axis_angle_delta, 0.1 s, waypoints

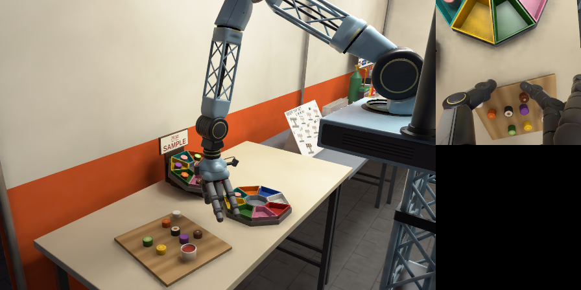R 521 253 93, -2 1 -100, -91 42 3, 48, tips 0 -36 176, 30 125 157, 0 34 178, -30 125 157. Camera -190 1100 717, 59 -73 -34, -77 -64 1

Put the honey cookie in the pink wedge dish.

position: -0.4 2.0 -0.1; rotation: 0.08 0.00 -1.00 1.6; gripper: 4.7; thumb: 0.0 0.0 0.0; index: 0.0 -0.1 0.1; middle: 0.0 0.0 0.0; ring: 0.0 -0.1 0.0
